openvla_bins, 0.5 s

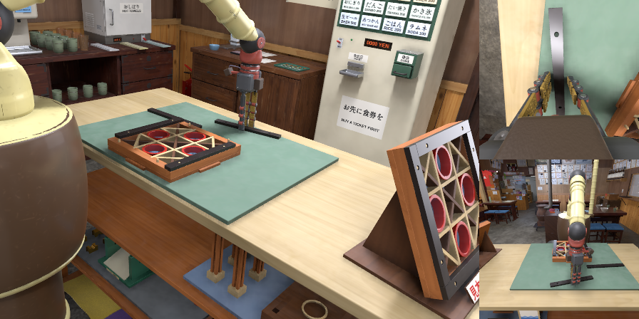R 19 -128 1396, -8 90 42, -45 34 -82, 38. Base. Camera 507, 8 -90 -42

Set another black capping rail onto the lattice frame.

128 129 129 128 128 128 29 128 128 128
